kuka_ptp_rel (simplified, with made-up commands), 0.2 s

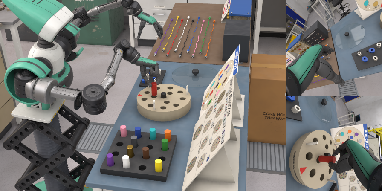R joints 89 10 -75 100 35 -97 33, 519 67 114, 32 -40 -86, 82 58 4, 11, tips 15 28 124, 15 63 125, 7 45 63, -10 43 56, -22 42 51. L joints 100 100 -68 116 85 -78 25, 429 445 182, 0 0 -100, -99 -13 0, 96, tips 15 12 123, 21 -106 124, 4 -106 125, -13 -107 122, -28 -104 102. Torso joints 231. Base. Camera 849 -1539 1039, -20 83 -52, 98 20 -5

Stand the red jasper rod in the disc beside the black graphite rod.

R: PTP_REL {A1 -0.17, A2 0.18, A3 -0.11, A4 0.14, A5 -0.14, A6 0.13, A7 0.05}
R: GRIP(0.0)
